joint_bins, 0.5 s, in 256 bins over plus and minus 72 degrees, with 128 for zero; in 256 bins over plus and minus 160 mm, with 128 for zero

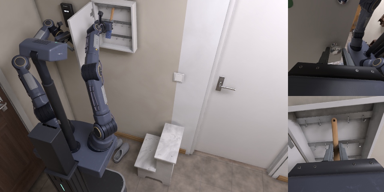R joints -62 39 -47 54 -35 33 -137, 663 -1 1502, 99 0 -16, 0 -100 0, 17. L joints 40 34 74 57 12 104 -71, 438 168 1396, -23 -87 -44, -97 26 -1, 36. Torso joints 595. Camera -620 -662 2156, 69 23 -69, 31 -95 0

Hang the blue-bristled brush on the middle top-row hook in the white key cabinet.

129 132 124 131 126 119 135 0 128 128 128 128 128 128 128 1 128
